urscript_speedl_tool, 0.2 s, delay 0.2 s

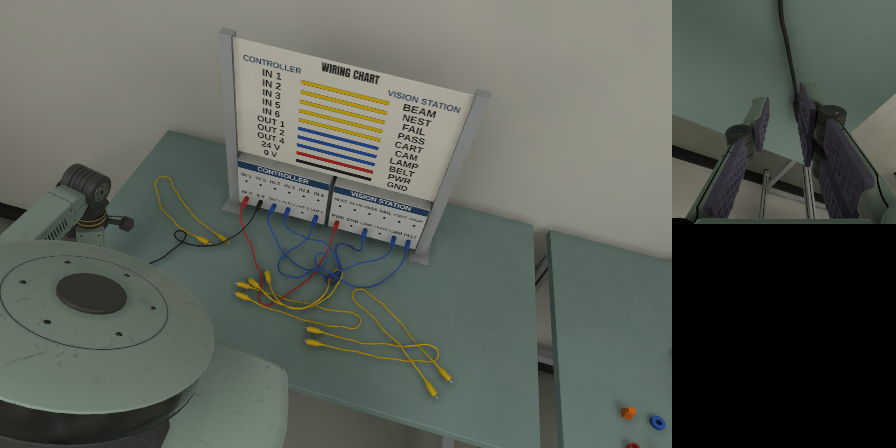R -457 970 680, -16 99 -4, 27 0 -96, 25. Base. Camera 1041, 9 75 66, 99 -12 0

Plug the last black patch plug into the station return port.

speedl(in_tool([-0.051, 0.011, 0.015, -0.03, -0.01, -0.20]), a=5)
rq_move(202)
set_base([0.000, 0.000, 0.00])
